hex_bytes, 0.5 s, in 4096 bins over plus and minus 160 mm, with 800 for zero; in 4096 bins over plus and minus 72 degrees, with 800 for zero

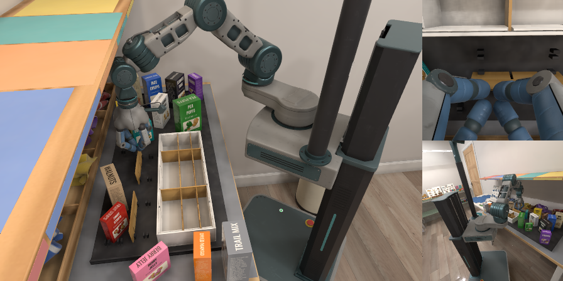R -251 620 765, 0 100 1, -63 0 -78, 13, tips 0 -17 155, 14 0 154, 0 15 154, -15 0 154. Base. Camera 704, -1 62 79, 100 1 0

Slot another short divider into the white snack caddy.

8077FD872800800800D9E800800800800800800800800800800800800800800800
